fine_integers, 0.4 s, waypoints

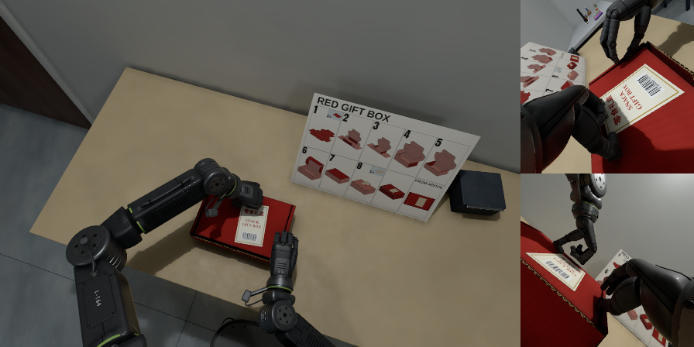R 431 37 92, 67 5 -74, 74 5 67, 12, tips 12 29 103, 18 53 105, 3 53 105, -10 54 102, -23 55 92. L 511 134 74, 0 4 -100, -13 99 4, 8, tips 12 -12 91, 16 -27 65, 5 -37 62, -8 -34 56, -18 -33 50. Base. Camera 220 43 1027, 38 8 -92, 21 -98 0
43054,3660,9154,17323,18649,7252,1167,1249,2872,10337,1774,5318,10530,321,5279,10549,-1022,5377,10210,-2283,5516,9190,51065,13438,7367,-2077,31298,593,760,1233,-1166,9088,1616,-2703,6545,503,-3670,6208,-842,-3378,5583,-1823,-3266,5044,0,0,0

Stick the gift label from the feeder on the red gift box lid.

43938,3727,10027,17305,18630,7247,3919,1385,158,10518,1770,5258,10531,324,5285,10546,-1019,5305,10215,-2257,5393,9210,51125,13713,7099,-2081,31329,537,674,1339,-1372,9017,1658,-2741,6593,502,-3697,6287,-852,-3409,5572,-1708,-3271,5072,2,-20,2
